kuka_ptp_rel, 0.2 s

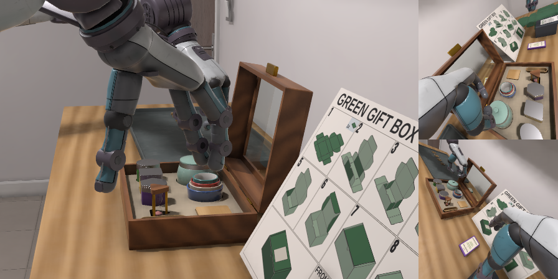R joints 90 87 -42 98 104 -73 -21, 646 -565 216, 0 0 -100, 85 53 0, 119, tips 21 -14 152, 30 130 154, 6 130 155. L joints 129 30 -94 97 85 -56 28, 772 -72 136, -7 -2 -100, -72 69 3, 11, tips 24 -36 133, 26 -80 135, 9 -54 93. Torso joints 384. Base. Camera 582 -1235 423, 17 95 -26, 98 -17 1

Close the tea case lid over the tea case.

R: PTP_REL {A1 -3.79, A2 -0.65, A3 3.19, A4 -0.24, A5 -0.61, A6 -0.41, A7 0.14}
L: PTP_REL {A1 -2.78, A2 -0.03, A3 2.33, A4 -0.32, A5 -1.16, A6 -1.56, A7 -0.46}
L: GRIP(11.2)
SET_torso({t1 15.5})
